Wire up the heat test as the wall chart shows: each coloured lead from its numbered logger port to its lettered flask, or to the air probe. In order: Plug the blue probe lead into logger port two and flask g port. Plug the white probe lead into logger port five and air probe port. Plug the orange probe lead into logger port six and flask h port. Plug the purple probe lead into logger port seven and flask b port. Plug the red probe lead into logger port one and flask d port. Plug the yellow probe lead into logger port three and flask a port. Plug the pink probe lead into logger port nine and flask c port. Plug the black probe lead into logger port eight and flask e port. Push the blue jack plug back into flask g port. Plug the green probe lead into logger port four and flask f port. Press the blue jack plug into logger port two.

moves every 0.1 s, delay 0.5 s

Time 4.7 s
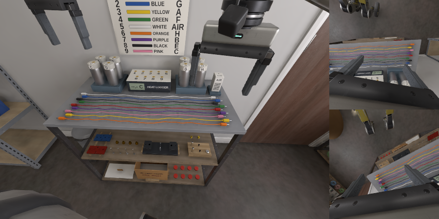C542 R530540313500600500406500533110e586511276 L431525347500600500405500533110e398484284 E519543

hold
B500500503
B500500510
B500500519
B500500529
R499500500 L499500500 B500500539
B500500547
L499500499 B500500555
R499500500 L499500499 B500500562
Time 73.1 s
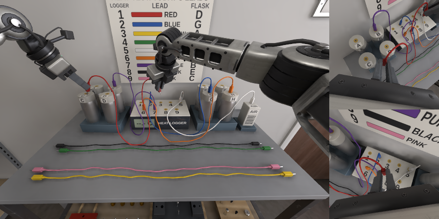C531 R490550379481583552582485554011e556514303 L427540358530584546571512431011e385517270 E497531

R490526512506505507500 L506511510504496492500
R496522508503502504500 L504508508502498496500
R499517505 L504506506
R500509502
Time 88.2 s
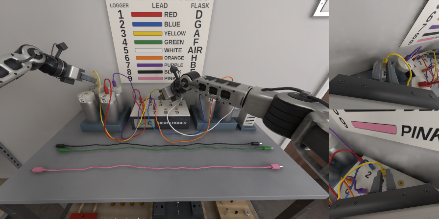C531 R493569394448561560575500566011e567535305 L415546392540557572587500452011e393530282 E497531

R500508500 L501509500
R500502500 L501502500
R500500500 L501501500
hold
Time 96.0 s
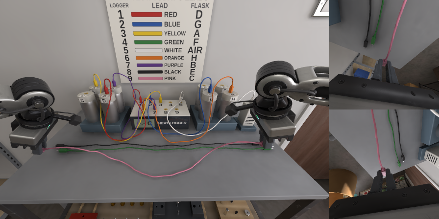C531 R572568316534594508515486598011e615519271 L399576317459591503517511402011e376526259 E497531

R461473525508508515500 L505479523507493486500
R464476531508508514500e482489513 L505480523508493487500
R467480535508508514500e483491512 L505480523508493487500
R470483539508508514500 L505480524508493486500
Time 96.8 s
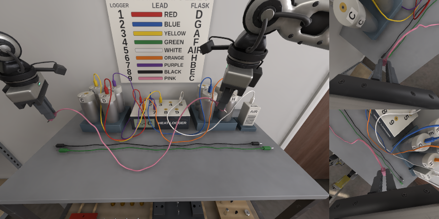C531 R539543328499597525544478587011e602508282 L404557335495598519544519412011e378521260 E497531

R480496547508508514500 L505482523508492486500
R480501547508508514500 L505483523508493486500
R480508546509508514500 L504484524508493486500
R483523540509508514500e494519509 L505486524507493486500
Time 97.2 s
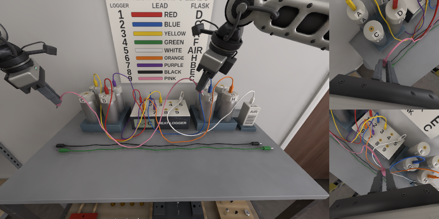C531 R526536348481590538560480577011e595507288 L406548346514594532558518421011e379520263 E497531

R488537531509508514500e502523506 L506489523508493487500
R496546517509508513500 L508497522508492487500
R502548504508508513500 L508505519508492487500
R504543497506506511500 L508510515506494488500
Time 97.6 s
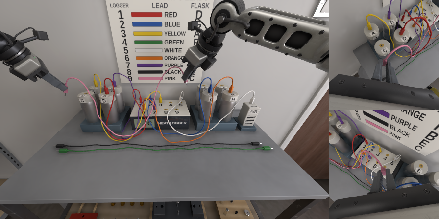C531 R517535368468580551573486567011e587510294 L408540356529585545570513430011e381520265 E497531

R503536496505504508500 L506510512505496491500
R502526498503502505500 L505509509
R502518499 L504507506
R501509499 L502504503500500500500
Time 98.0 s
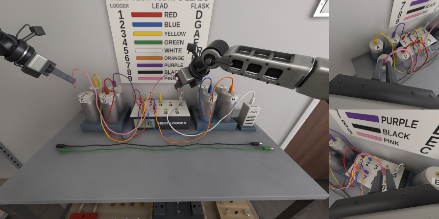C531 R512551379461566564582494556011e587520296 L411537366539572557579505439011e382522267 E497531

hold
hold
hold
hold
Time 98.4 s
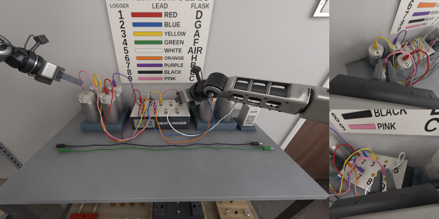C531 R513563378458557570585500552011e593530294 L413541371543564563583500444011e381527267 E497531

hold
R499503498501501501500 L503502497
R498505496502501502500 L505504494
R498507496502500502500 L504506495
R499507499 L502507498
R500508500 L500508500
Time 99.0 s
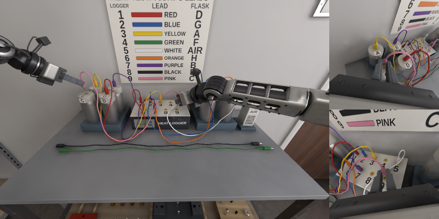C531 R514566377458557570586500552011e594531294 L413542371543564563583500444011e381527268 E497531

R500509501 L499509500
R500511500 L499511500
R500515501 L500516500
R500517501e498506501 L501518499
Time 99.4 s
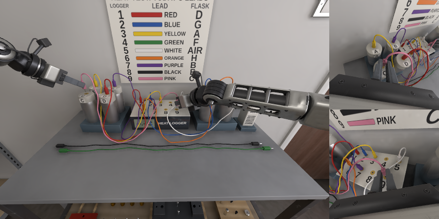C531 R513568376457555572586500551011e594534294 L415543370543564564583500444011e380528266 E497531

R501520501e497504502 L501519499
R500518501e498505501 L501518500
R501515501e497503502 L501514500
R501509501 L501508500
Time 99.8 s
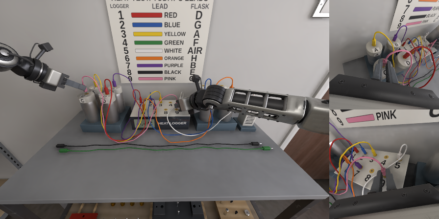C531 R513570376456554572586501552011e594536294 L415546370543563564583501444011e379529266 E497531

R501504501 L501502500
R501502501 L501501500
hold
hold
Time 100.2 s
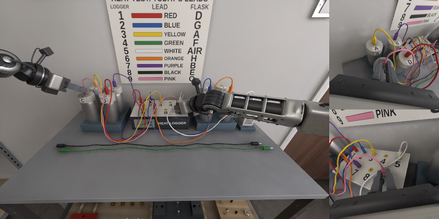C531 R513572377456552573586500552011e594537294 L414548370543561566583502444011e379531265 E497531

R501502501499500499515 L501501499499500500514
R501502501499500499511 L501501499499500500511
L500500500
hold
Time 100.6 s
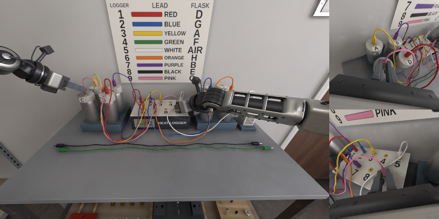C531 R513572376456554572586501552011e595536294 L415548370543564564583501444011e379530265 E497531

R500498499 L500499500
R501493497 L498497497
R504486493 L496495494
R507477488498498497500 L493493490498502503500
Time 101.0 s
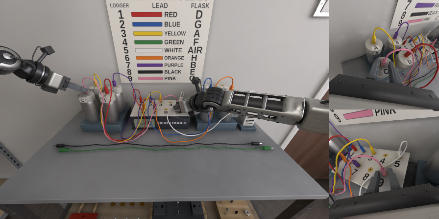C531 R513573376457555571586501552026e594535294 L415548370543564564583500444022e379530265 E497531

R511470486496497493500 L491492486496504507500
R512464484494495489500 L489494482495506511500
R512460482493493486500 L489499480493507513500
R512459480492492485500 L489502481493507513500
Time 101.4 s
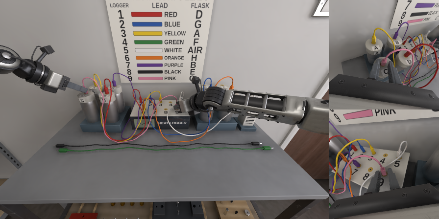C531 R513572376457555571586501552022e595535293 L415548369543564563583500444022e379530265 E497531

R514462477491492485500e498469494 L489505482493507514500
R518470473491492485500 L490508481492507514500
R523478469492492485496 L491509481492507514494
R526485466492492485500 L492511482492507514500
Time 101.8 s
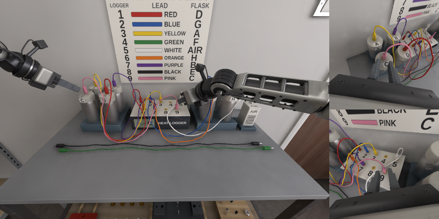C531 R517561371459561568584497554022e598526291 L411545365541569560580504441022e378527263 E497531

R528489465492493484500 L492511483493507514500
R529493465492493484500 L492512483493507514500
R529495465492493484500 L492513483492507514500e501494500
R531498467493493485500 L493513484492507514500
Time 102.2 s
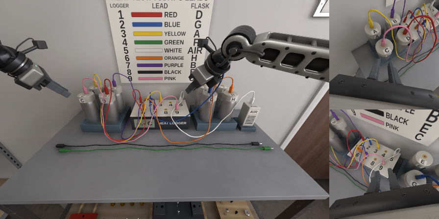C531 R524544360468578553574486566022e598514288 L406547355529584546571513431022e378525263 E497531

R533500471494493485500 L494513484493508513500
R535504477495492484500 L493514485493508513500
R537508483496493484500e511500488 L492516485493507514500
R540514490497493484500e511503489 L494516486493507514500
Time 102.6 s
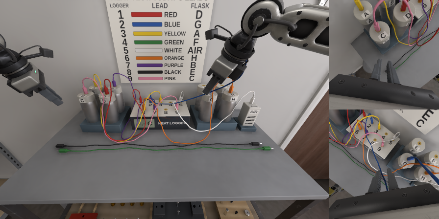C531 R536540345481590539561480576018e602510282 L403552348515593534559519422016e378524262 E497531

R542520495496493485500e510506491 L495516486493507514500
R542524500495494485500 L496516488492507514500
R542525504494494485500 L496517490492507514500
R539528507494493485500 L495519493493507514500
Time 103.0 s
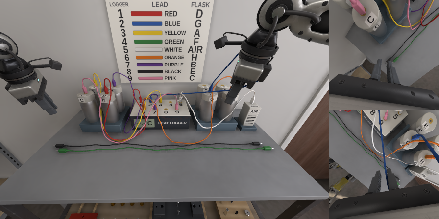C531 R549543334498597523546480586018e606509278 L400558341499597522546520414016e379522262 E497531

R535531509494493485500 L495520495493507514500
R532533509493493485500 L496521497493507514500
R529534509493493485500 L496520499493507514500
R525536508493493485500 L496521501492507514500
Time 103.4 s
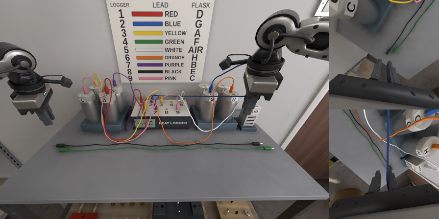C531 R565552333517597515531480593019e608511277 L397566336480597512532518407016e380523264 E497531

R521537507492492485500 L497521503492507513500
R517535505492492486500 L499519505493507513500
R512530503493493487500 L499516505494507512500
R507522502496495490500 L499511503495505509500
